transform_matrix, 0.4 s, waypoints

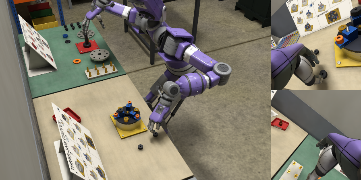R 422 -156 332, 0 0 -100, 100 0 0, 96, tips 15 -12 123, 21 106 124, 4 106 125, -13 107 122. L 352 500 64, 0 0 -100, -90 -43 0, 34, tips 15 -22 124, 24 -72 125, 7 -71 125, -10 -40 66. Base. Camera 888 1447 1211, -32 -70 -64, -90 43 -2
right matrix: 0.000 1.000 -0.001 0.422 1.000 0.000 -0.001 -0.156 -0.001 -0.001 -1.000 0.332; gripper: 0.096; thumb: 0.015 -0.012 0.123; index: 0.021 0.106 0.124; middle: 0.004 0.106 0.125; ring: -0.013 0.107 0.122
left matrix: 0.432 -0.902 0.000 0.352 -0.902 -0.432 -0.002 0.500 0.001 0.001 -1.000 0.064; gripper: 0.034; thumb: 0.015 -0.022 0.124; index: 0.024 -0.072 0.125; middle: 0.007 -0.071 0.125; ring: -0.010 -0.040 0.066
base: 0.000 0.000 0.000

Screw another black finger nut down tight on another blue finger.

right matrix: 0.000 1.000 -0.002 0.422 1.000 0.000 -0.001 -0.156 -0.001 -0.002 -1.000 0.332
left matrix: 0.432 -0.902 -0.001 0.352 -0.902 -0.432 -0.002 0.502 0.001 0.002 -1.000 0.059; gripper: 0.036; thumb: 0.015 -0.020 0.124; index: 0.024 -0.074 0.125; middle: 0.006 -0.074 0.125
